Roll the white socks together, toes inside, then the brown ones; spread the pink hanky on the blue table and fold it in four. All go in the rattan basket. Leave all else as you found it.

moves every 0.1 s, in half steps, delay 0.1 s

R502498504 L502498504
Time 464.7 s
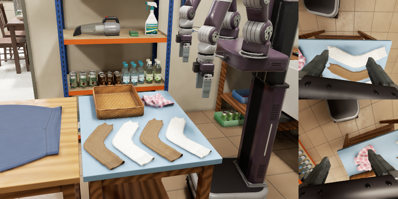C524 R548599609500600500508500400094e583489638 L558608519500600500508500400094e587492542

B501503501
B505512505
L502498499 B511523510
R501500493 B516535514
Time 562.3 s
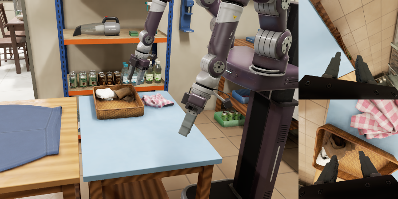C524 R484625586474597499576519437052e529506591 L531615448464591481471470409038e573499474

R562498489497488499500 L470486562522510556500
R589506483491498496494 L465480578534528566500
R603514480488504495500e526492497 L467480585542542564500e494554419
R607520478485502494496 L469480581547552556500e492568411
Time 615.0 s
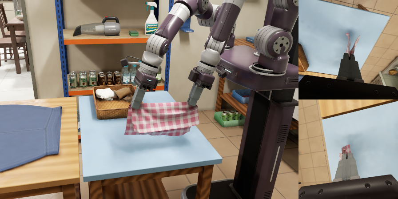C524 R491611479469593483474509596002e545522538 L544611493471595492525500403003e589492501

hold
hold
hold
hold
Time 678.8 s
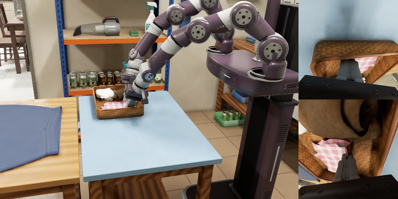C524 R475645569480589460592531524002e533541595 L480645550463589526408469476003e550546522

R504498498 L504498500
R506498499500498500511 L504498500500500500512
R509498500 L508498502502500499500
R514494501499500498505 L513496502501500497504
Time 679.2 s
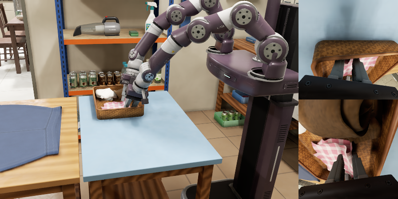C524 R476645569481589460592531524023e533541595 L481645550463589526408469476023e550546522

R523482504501500497500 L523484504503500496500
R528468505502500495505 L531468506502500495505
R527446503 L526444506
R523430504501500497506 L522430502501500497506
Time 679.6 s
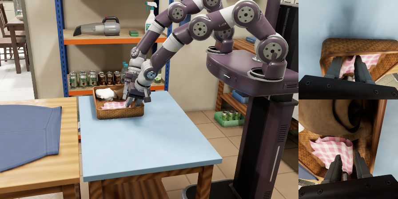C524 R479642570482590460593529524033e535537595 L484642551465590527407472476032e552542522

R518422504501500497500 L521422493
R522424506502500495508 L530424479500500496508
R531432510502498492500 L543432458501500493500
R540440515501498490507 L558442439503500489508
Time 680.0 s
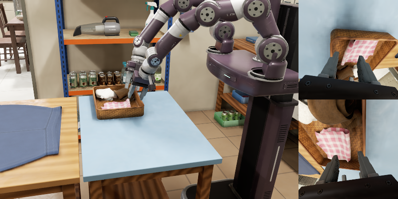C524 R483628571484590460593527524047e541525596 L489628550467590527407473476046e558528520

R544444517503500489500 L565444428503500489500
R545446519505500488508 L569444426502502487508
R545444519504500486500 L571444425502502487500
R544444517502500487507 L567446427502500487507
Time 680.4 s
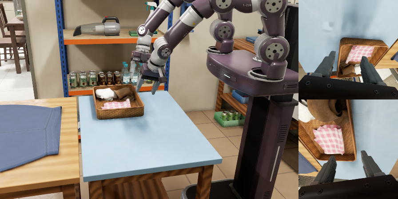C524 R492616575490592462595520525062e548514597 L501616536473592529405480475062e568516512

R542448518503498489500 L566450429502500487500
R536454517503498489500 L558454436502500487500
R526470511 L540470457
R515484506 L520484478499500494500
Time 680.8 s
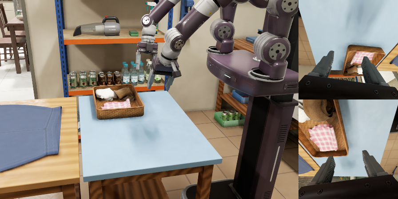C524 R500605578497593464596513525069e555507598 L514606522480593531404487475069e578507504

R505492502501500497500 L510494492
R501496502
L502498499
hold
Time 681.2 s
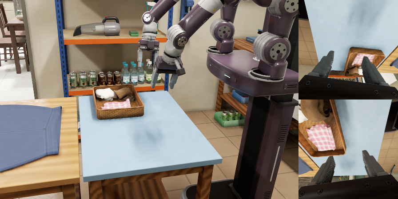C524 R501603579499593464596511525069e556505598 L517604519482593531404490475069e580505503

hold
hold
hold
hold
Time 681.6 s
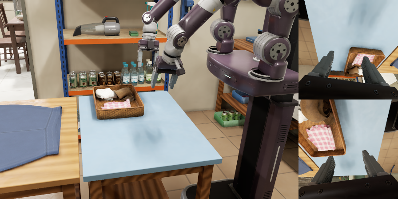C524 R501603579499593464596510525069e556505598 L517604519482594531404490475069e580505503

hold
hold
hold
hold
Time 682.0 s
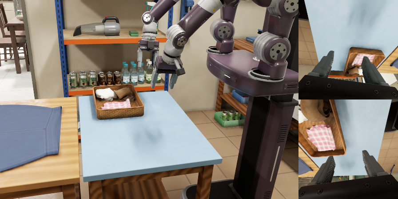C524 R501603579499593464596510525069e556505598 L517604519482594531404490475069e580505503

done
